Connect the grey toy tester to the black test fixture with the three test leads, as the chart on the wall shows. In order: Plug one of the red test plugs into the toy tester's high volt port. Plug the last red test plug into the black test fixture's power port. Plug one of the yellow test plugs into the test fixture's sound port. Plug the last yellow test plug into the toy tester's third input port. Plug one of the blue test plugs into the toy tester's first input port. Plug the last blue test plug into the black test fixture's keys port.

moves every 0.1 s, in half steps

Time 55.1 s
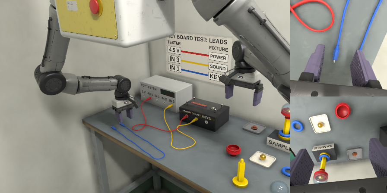C522 R581605471499600501430499571094e590563390 L465652539500600499420499440046e404580491

L498520504510500508500
L498536507516498512500
L500540506518498511500
L498536504515500511500
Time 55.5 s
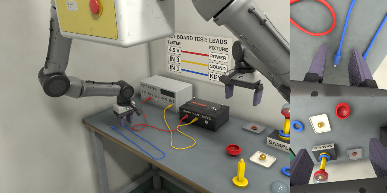C522 R581605471499600501430499571094e590563390 L465659540492599510421500439033e408582490

L497526503
L499518501504500502500
L499510501
L500508500500500500500
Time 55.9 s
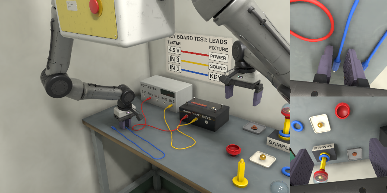C522 R581605471499600501430499571094e590563390 L465663540490599513421500439022e410583489

L501506501
L500506500
L499504501500500500478
hold
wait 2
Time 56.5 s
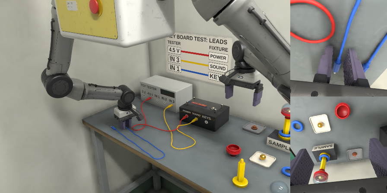C522 R581605471499600501430499571094e590563390 L465663541490599512421500439022e410583489

hold
L499504499
hold
hold
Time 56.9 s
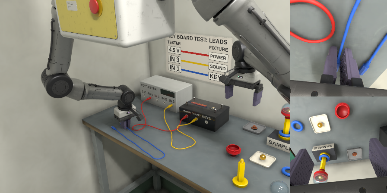C522 R581605472499600501430499571094e590563390 L465663541490599512421500439010e410583489

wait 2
L499500499
L499496499
L499486499
L499476501500502500500
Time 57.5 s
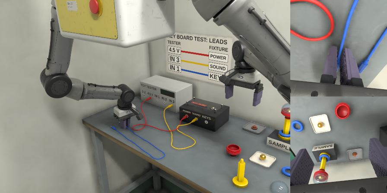C522 R581605471499600501430499571094e590563390 L465662540490599512420500439010e410583489

L501468504500514500500
L507466507500528500500
L515468519500534500500
L522474534500536500500e491488553
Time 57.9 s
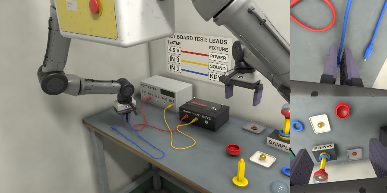C522 R581605471499600501430499571094e590563390 L467655543493599514410500457010e406581493

L529478544500536500500
L530478546500536500500
L530478546500536500500
L530478546500536500500
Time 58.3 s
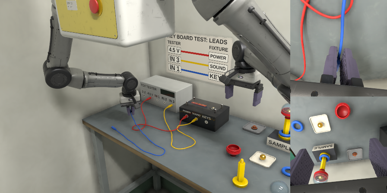C522 R581605471499600501430499571094e590563390 L473650553497599516402499482010e407579505

L530482546500538500500
L529486547500538500500
L530490546500536500500
L531490547500536500500
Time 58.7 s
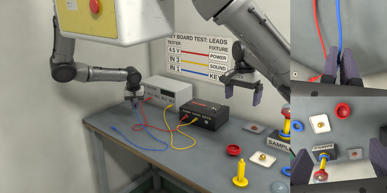C522 R581605471499600501430499571094e590563390 L479647562501599516400499510010e410576516

L531494547500536500500
L533496549499536499500
L533498549499536499500
L531500547500536500500
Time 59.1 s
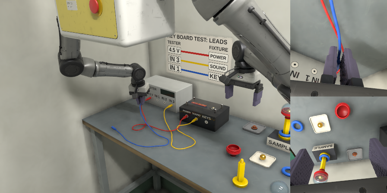C522 R581605471499600501430499571094e590563390 L486647573506599515407500536010e416574526

L532506544500536500500
L530512540500536500500
L531520534500536500500
L531526531501534499500
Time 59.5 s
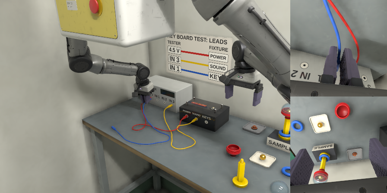C522 R581605471499600501430499571094e590563390 L493650581509599513420500560010e424572534

L527530527501530499500
L522528521500526500500
L511516512500516500500
L504506504
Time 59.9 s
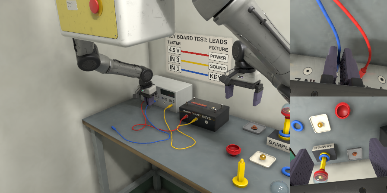C522 R581605471499600501430499571094e590563390 L496655585511599512430500572010e432572537

hold
hold
L503500503
L505500506
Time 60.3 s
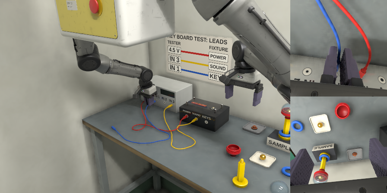C522 R581605471499600501430499571094e590563390 L496655585511599512430500571010e432572537

L508500506
L508498506
L507500507
L508500509
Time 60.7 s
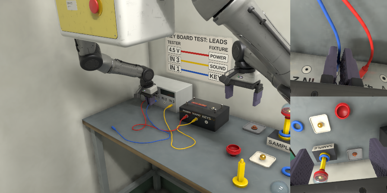C522 R581605471499600501430499571094e590563390 L498655586511599512430500571010e435572537

hold
hold
hold
L503500503
L504500504
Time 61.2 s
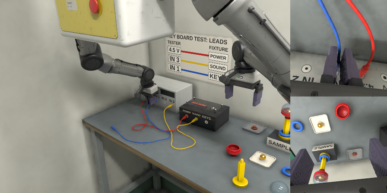C522 R581605471499600501430499571094e590563390 L498655587511599512430500571010e436572538

L507500507
L511500509
L512498511
L515496514
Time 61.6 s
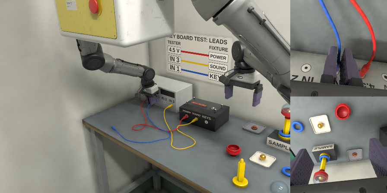C522 R581605471499600501430499571094e590563390 L499655587511599511430500571010e437572538

L516494515
L519494515
L516494512
hold
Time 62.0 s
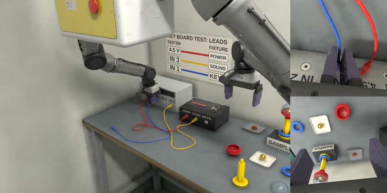C522 R581605471499600501430499571094e590563390 L500655588510599511430499571010e439571539

hold
L510496508
L505498503
L501498499
L500500497
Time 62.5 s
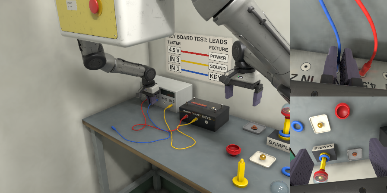C522 R581605471499600501430499571094e590563390 L500655588511599511430499571010e438572538

L499500496
hold
hold
hold
L499500499
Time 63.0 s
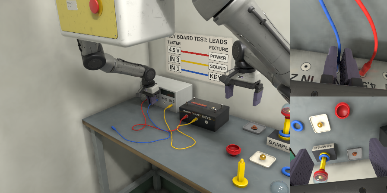C522 R581605472499600501430499571094e590563390 L500655588511599512430499571010e438572538

L500502500500500500516
hold
hold
hold
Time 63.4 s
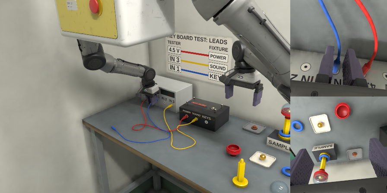C522 R581605471499600501430499571094e590563390 L500655588511599512430499571023e438572538

hold
hold
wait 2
L492474494499494501500
L482450483497486500520
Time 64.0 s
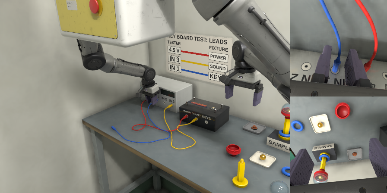C522 R581605471499600501430499571094e590563390 L499653588511599511429500570026e436572538

L470452473497478500500
L468470461497472500500
L467486451496466501500e447502480
L463494450494464500500e450504475
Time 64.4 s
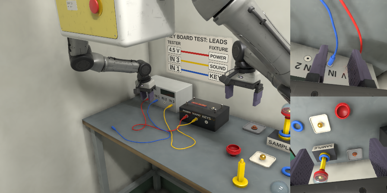C522 R581605471499600501430499571094e590563390 L493646580508599511416501554040e424571535

L459498448494464500500
L458498447494464500500
L462498448496464501500
L461498454496464501500
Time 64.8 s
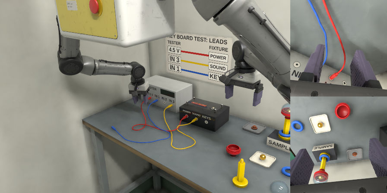C522 R581605471499600501430499571094e590563390 L484645569506599510405502530046e414573527

L460500453496466501500
L459502451494466500500
L459506451494464500500
L462508451496464501500
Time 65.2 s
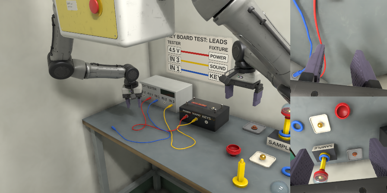C522 R581605471499600501430499571094e590563390 L476645559503600507400503504046e406574518

L463508450496464501500
L462510448496464501500
L460512450496466501500
L463514450496466501500
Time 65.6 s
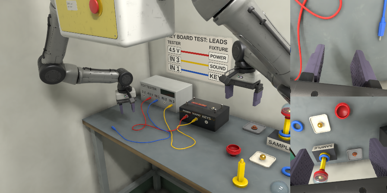C522 R581605471499600501430499571094e590563390 L468647548501600505403502477046e400575507

L463514453494464500500
L463514453494464500500
L463514453496464501500e479496449
L466512453496466501500
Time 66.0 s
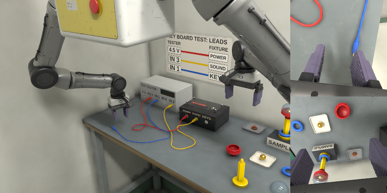C522 R581605471499600501430499571094e590563390 L460650538500600501412501452046e396575495

L474510462497474500500
L480508472499482501500
L491504487499490501500
L497502497
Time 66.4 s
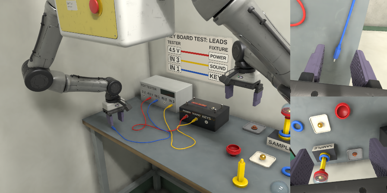C522 R581605471499600501430499571094e590563390 L455652532500600499420499440046e394574488

hold
hold
L494520505504508502476
L488540511505516503500
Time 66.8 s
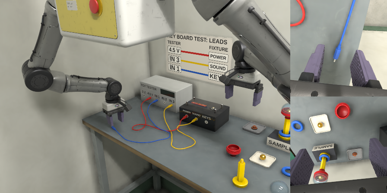C522 R581605471499600501430499571094e590563390 L455654533499600500419499441046e394575489

L488546514505514503500
L491538514505508503500
L494528505
L499520501
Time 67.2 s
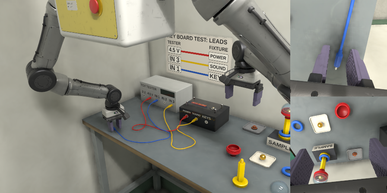C522 R581605471499600501430499571094e590563390 L453662535497600504415499447026e397576490

L500512500
L500508500
L500506500
L500506500
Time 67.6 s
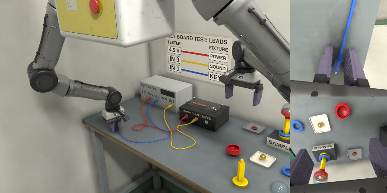C522 R581605471499600501430499571094e590563390 L453664535497600504415499447022e398576490

hold
L500504500500500500478
hold
hold
hold
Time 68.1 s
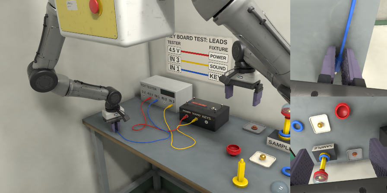C522 R581605471499600501430499571094e590563390 L453664535497600503415499447011e398576491

hold
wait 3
L499502499
L499498499
L499486499
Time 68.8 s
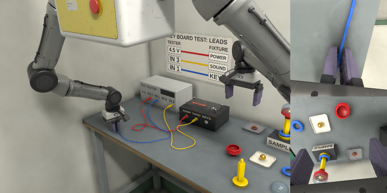C522 R581605471499600501430499571094e590563390 L453664535497600504415500447010e397576490

L501474499500502500500
L504466499500514500500
L516462497500528500500
L550464490500534500500
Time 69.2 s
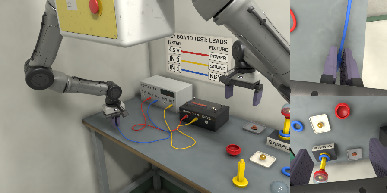C522 R581605471499600501430499571094e590563390 L455656534498600504409499459010e394574492

L587468481500536500500e531514529
L610474476500536500500e552526528
L612476478500536500500e562530525
L612476475500534500500e570530521
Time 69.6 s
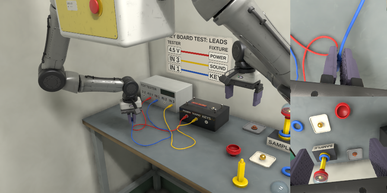C522 R581605471499600501430499571094e590563390 L478650529499600505401499485010e404579497

L610476473500534500500e575526521
L610480473499534499500e578524521
L608484476499534499500
L609488478500534500500
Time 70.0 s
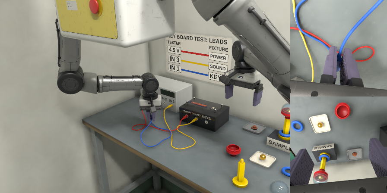C522 R581605471499600501430499571094e590563390 L501646524500600505401500510010e420584502

L610492476500536500500
L613498476500536500500
L610500476500534500500
L609498475499534499500
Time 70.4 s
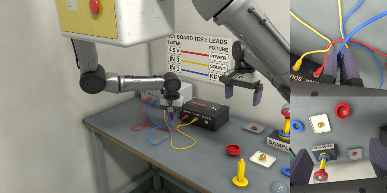C522 R581605471499600501430499571094e590563390 L525646519501600505407499536010e442587505

L602498479499534499500
L583504493500534500500
L559508506500534500500
L537512515500532500500
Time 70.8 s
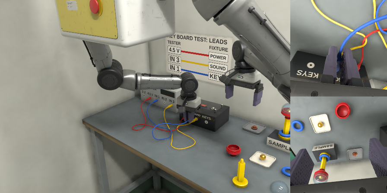C522 R581605471499600501430499571094e590563390 L541647518502600504419499558010e459585508

L523512517500528500500
L512508511499516499500
L504502504
L500500500
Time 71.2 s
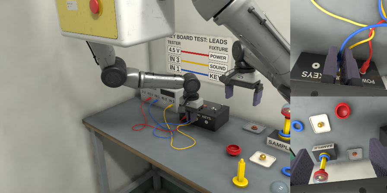C522 R581605471499600501430499571094e590563390 L544649520503600503425500566010e463583511

L500500500500500500500
hold
L503500497
L516504485
L531510475
L540516472
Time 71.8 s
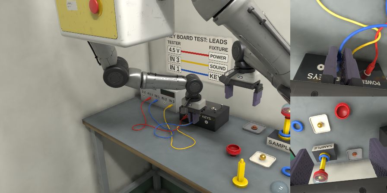C522 R581605471499600501430499571094e590563390 L547650517503600503425500566010e466583509

L538520479
L526524493
L515526502
L510516508
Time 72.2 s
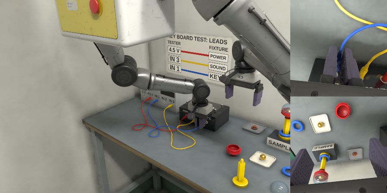C522 R581605471499600501430499571094e590563390 L553655515503600504425500566010e475581506

L508504506
L504500504
L501500504
L501500504
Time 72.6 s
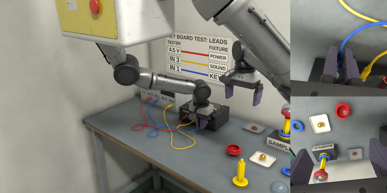C522 R581605471499600501430499571094e590563390 L554655516503600503425500566010e476580506

L504500504
L504498504
L505498506
L507500507
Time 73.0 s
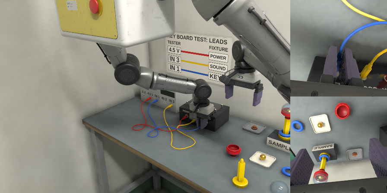C522 R581605471499600501430499571094e590563390 L555655517503600503425500566010e477580507

L510500508
L508500506
L505500503501500499500
hold
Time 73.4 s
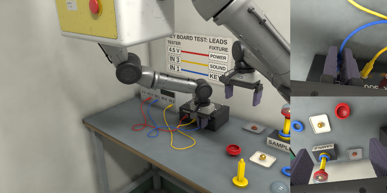C522 R581605471499600501430499571094e590563390 L556655518503600504425500566010e478579507

hold
L505498506500500500500
L508498509
L511498512
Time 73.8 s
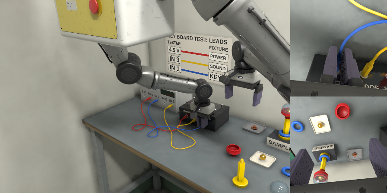C522 R581605471499600501430499571094e590563390 L556655518502600504425499566010e479579507

L513498515
L516496518
L516494518
L513494515
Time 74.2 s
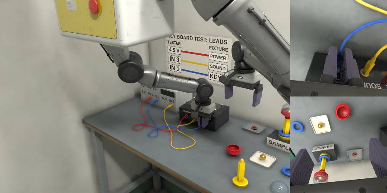C522 R581605471499600500430499571094e590563390 L557655519502600503425499566010e481578508

hold
hold
L509496510
L504498504
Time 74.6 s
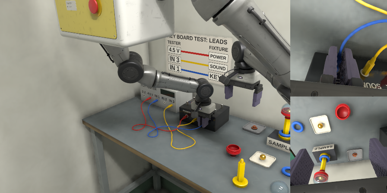C522 R581605471499600501430499571094e590563390 L557655519502600503425499566010e481578508

L501500501
L499502499
hold
hold
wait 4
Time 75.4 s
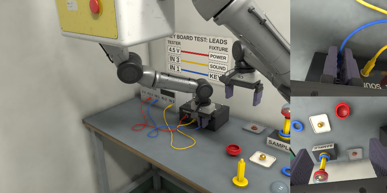C522 R581605472499600501430499571094e590563390 L557655519503600504425500566010e479579507

L497500497
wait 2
L499500499
L499500499500500500516
hold
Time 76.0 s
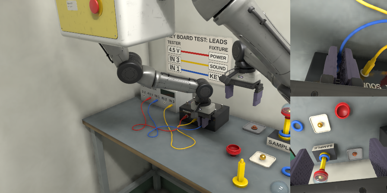C522 R581605472499600501430499571094e590563390 L557655519503600504425500566010e479579507

hold
L500500500
hold
hold
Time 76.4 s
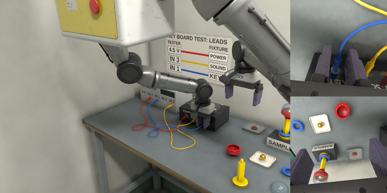C522 R581605471499600501430499571094e590563390 L556656519503600504425499566026e479579507

hold
hold
L495472491e480506510
L485444481
L468430470
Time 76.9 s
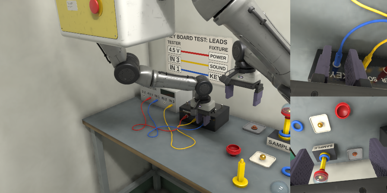C522 R581605471499600501430499571094e590563390 L555650517503600504425500566026e475580509

L455428459499500501540
L443426460500500500540
L433424464503500497540
L424426472506500497540
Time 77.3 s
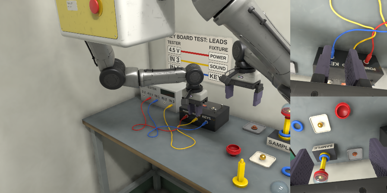C522 R581605471499600501430499571094e590563390 L544633509505600505425500566026e459585508

L421430474506500497540
L421430477504500496540
L423432477504500496540e429500507
L436446482504500499540
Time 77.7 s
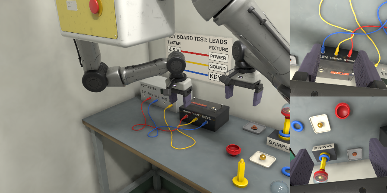C522 R581605471499600501430499571094e590563390 L528618504508599509425500566061e443586508

L454462488503500500533
L476480494
L493492498
hold
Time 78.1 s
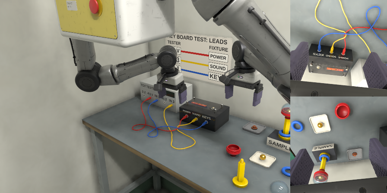C522 R581605471499600501430499571094e590563390 L521613502508599510425500566094e438586509

L500500500
hold
hold
hold
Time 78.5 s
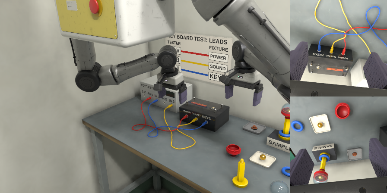C522 R581605471499600501430499571094e590563390 L521613502508599510425499566094e438586508

hold
hold
hold
